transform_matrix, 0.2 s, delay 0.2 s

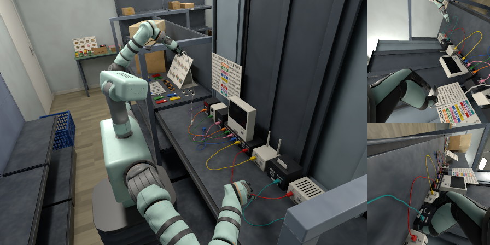R 436 -268 114, 68 -17 -72, 24 97 0, 14, tips 13 21 104, 13 59 105, 6 37 62. L 386 389 550, 60 33 -73, -48 88 0, 3, tips 13 -29 104, 13 -52 105, 6 -38 53. Base. Camera -13 -774 882, 27 80 -53, 93 -36 -7
right matrix: -0.695 0.244 0.676 0.436 0.178 0.970 -0.167 -0.268 -0.697 0.004 -0.717 0.114; gripper: 0.014; thumb: 0.013 0.021 0.104; index: 0.013 0.059 0.105; middle: 0.006 0.037 0.062
left matrix: -0.643 -0.479 0.598 0.386 -0.348 0.878 0.329 0.389 -0.682 0.004 -0.731 0.550; gripper: 0.003; thumb: 0.013 -0.029 0.104; index: 0.013 -0.052 0.105; middle: 0.006 -0.038 0.053
base: 0.000 0.000 0.000

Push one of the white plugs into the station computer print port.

right matrix: -0.695 0.244 0.677 0.436 0.177 0.970 -0.168 -0.268 -0.697 0.003 -0.717 0.114
left matrix: -0.643 -0.479 0.598 0.386 -0.348 0.878 0.329 0.388 -0.683 0.004 -0.731 0.550; gripper: 0.000; thumb: 0.014 -0.043 0.099; index: 0.016 -0.038 0.100
